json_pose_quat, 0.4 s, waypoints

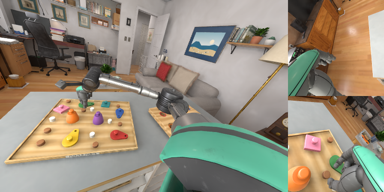R 643 -278 59, 0 0 -100, 99 -13 0, 14, tips 16 26 124, 15 68 126, 6 43 74, -10 40 66, -22 39 59. L 448 220 385, 0 0 -100, -100 0 0, 96, tips 15 12 123, 21 -106 124, 4 -106 125, -13 -107 122, -28 -104 102. Base. Head -55 20. Camera 179 -76 414, 43 -77 -47, -79 -57 21
{"right": {"position": [0.643, -0.278, 0.059], "rotation": [0.002, 0.753, 0.659, 0.000], "gripper": 0.014, "thumb": [0.016, 0.026, 0.124], "index": [0.015, 0.068, 0.126], "middle": [0.006, 0.043, 0.074], "ring": [-0.010, 0.040, 0.066], "little": [-0.022, 0.039, 0.059]}, "left": {"position": [0.448, 0.220, 0.385], "rotation": [0.001, 0.707, -0.707, -0.001], "gripper": 0.096, "thumb": [0.015, 0.012, 0.123], "index": [0.021, -0.106, 0.124], "middle": [0.004, -0.106, 0.125], "ring": [-0.013, -0.107, 0.122], "little": [-0.028, -0.104, 0.102]}, "base": [0.000, 0.000, 0.000], "head": [-0.964, 0.354]}

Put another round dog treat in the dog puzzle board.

{"right": {"position": [0.647, -0.277, 0.025], "rotation": [0.004, 0.752, 0.659, 0.002], "index": [0.015, 0.067, 0.125], "little": [-0.021, 0.039, 0.059]}, "left": {"position": [0.447, 0.220, 0.385]}}
